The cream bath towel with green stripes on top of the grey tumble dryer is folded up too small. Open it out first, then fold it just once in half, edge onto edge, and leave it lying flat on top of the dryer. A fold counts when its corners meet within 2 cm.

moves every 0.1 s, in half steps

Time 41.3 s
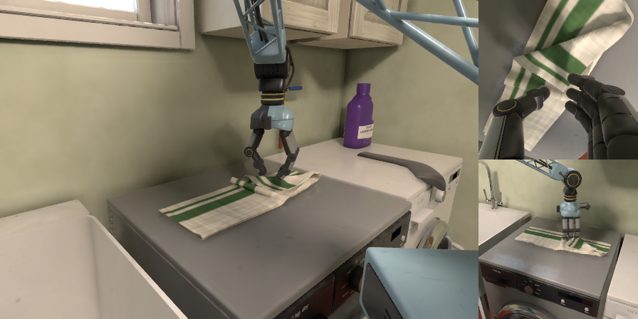C516 R525563446502600500593498464030t500472676i530525678m500526678r470526678e505448341

R501510502506556498500e465536488
R498512501507546496500
R500508500503526497500
R502504499502508499500
hold
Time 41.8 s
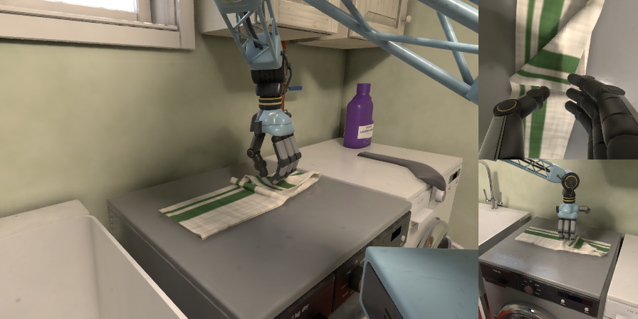C516 R525565446505600503576498435030t500472676i530525678m500526678r470526678e499454339

hold
R501516502503500497500
R501532504506500494500
R499532503505500494500
R501524502503500497500
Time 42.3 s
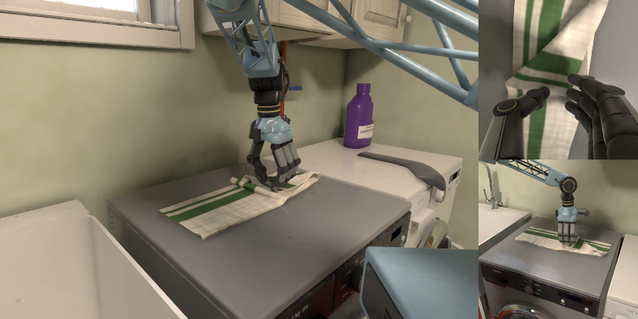C516 R525570446508600506576498435030t500472676i530525678m500526678r470526678e497457338

R503518501
R500514500
hold
hold
hold
